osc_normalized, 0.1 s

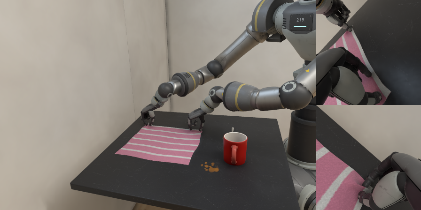R 646 -420 11, 1 1 -100, 68 -73 0, 0, tips 13 29 103, 14 47 102, 5 36 58, -8 34 53, -17 33 47. L 482 -243 13, 0 -1 -100, -68 73 -1, 17, tips 12 -20 104, 13 -62 106, 5 -36 62, -8 -34 56, -18 -33 50. Camera 1057 622 505, -39 -86 -33, -90 43 -6

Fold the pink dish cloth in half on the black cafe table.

[-0.005, 0.005, -0.003, 0.000, 0.000, 0.000, 1.00, 0.006, 0.025, -0.006, 0.007, -0.029, -0.008, 0.000, 0.000, -0.011, 0.000, 0.000, 0.000, 0.000, 0.000, 0.000, 0.010, -0.004, -0.008, 0.000, 0.000, 0.000, 0.70, -0.006, -0.020, 0.001, 0.000, 0.019, 0.000, 0.000, 0.000, 0.000, 0.000, 0.000, 0.000, 0.000, 0.000, 0.000]
